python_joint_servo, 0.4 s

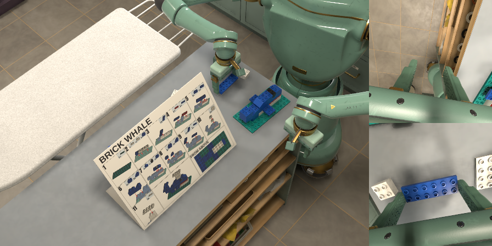R joints 107 51 -91 131 127 -109 36, 409 -185 876, 0 0 -100, 98 -18 0, 95. L joints 124 33 -108 94 136 -99 71, 553 165 915, -1 1 -100, -29 -96 0, 48. Torso joints 199. Base. Camera 1298 337 2179, -42 -36 -83, -54 84 -8
right.servo_j([1.876, 0.883, -1.589, 2.289, 2.216, -1.901, 0.622])
right.gripper.move(0.095)
left.servo_j([2.163, 0.581, -1.887, 1.646, 2.369, -1.724, 1.235])
left.gripper.move(0.048)
torso.move(0.199)
base.move(0.000, 0.000, 0.000)

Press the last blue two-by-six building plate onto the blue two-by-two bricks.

right.servo_j([2.069, 0.711, -1.660, 2.123, 2.352, -1.858, 1.089])
right.gripper.move(0.085)
